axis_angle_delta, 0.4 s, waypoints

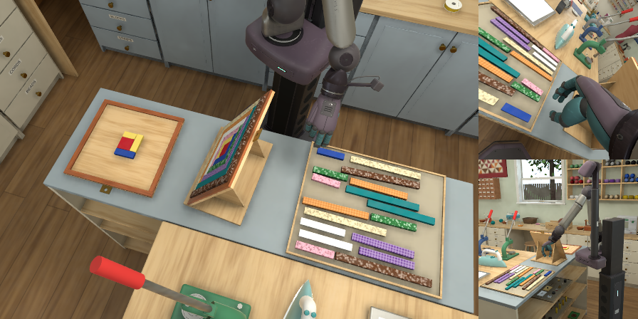R 274 340 1024, -1 -2 -100, 90 45 -2, 25, tips 15 27 125, 24 66 125, 6 67 126, -10 40 66, -22 39 59. Base. Camera 819 525 1894, -33 -31 -89, -70 72 1

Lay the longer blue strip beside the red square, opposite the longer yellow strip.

position: -4.9 3.4 -9.3; rotation: 0.86 -0.31 0.40 1.5; gripper: 2.6; thumb: 0.0 -0.1 0.0; ring: 0.0 0.0 0.0; little: 0.0 0.0 0.0
base: 0.0 0.0 0.0
